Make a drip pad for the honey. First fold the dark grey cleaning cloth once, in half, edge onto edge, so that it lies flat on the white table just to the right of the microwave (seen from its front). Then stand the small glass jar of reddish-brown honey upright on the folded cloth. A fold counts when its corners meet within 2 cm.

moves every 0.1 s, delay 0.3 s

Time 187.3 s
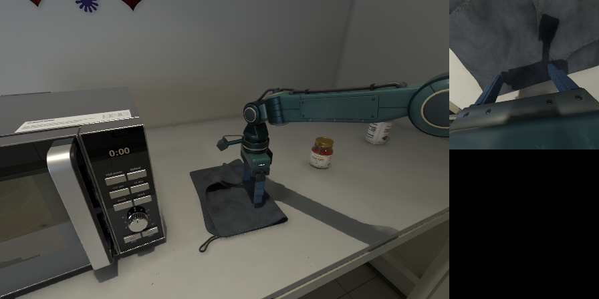C528 R520597375500600500484500599089

R492499522500510500496
R492499519500509500500
R494500515500507500500
R496500509501504500500
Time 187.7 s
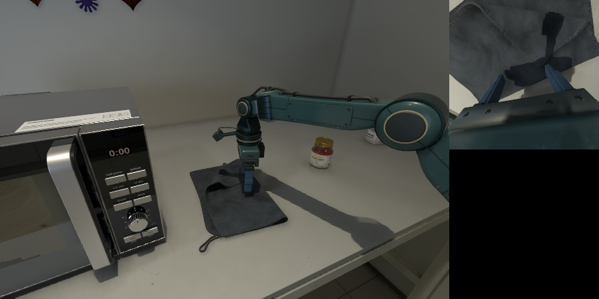C528 R516596384500600500498500600080

hold
hold
hold
R497503502500500500506
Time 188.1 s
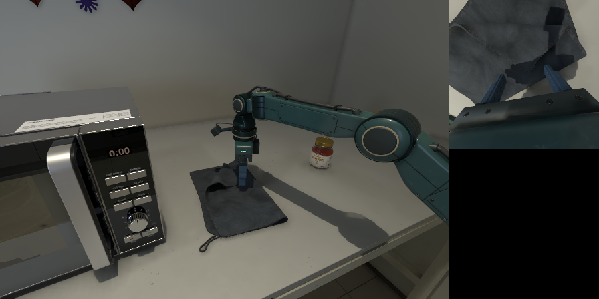C528 R514596389500600500507500600080

R494507505
R493510506
R494509506
R496508504
